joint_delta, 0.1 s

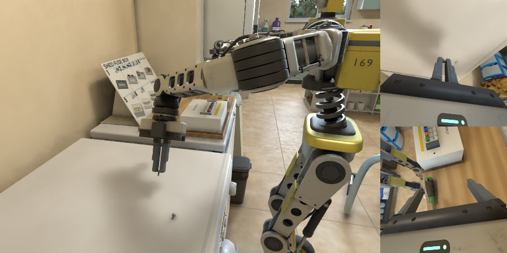R joints 75 58 -83 79 -57 77 -85, 475 -249 976, -9 64 -77, 99 15 0, 110. L joints 89 72 -108 102 -115 90 -47, 392 469 926, -7 45 -89, -99 -15 0, 8. Torso joints 458. Base. Camera 100 948 1277, 36 -85 -39, -92 -39 -1

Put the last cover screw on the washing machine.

L480515487455451476464497 B500500500
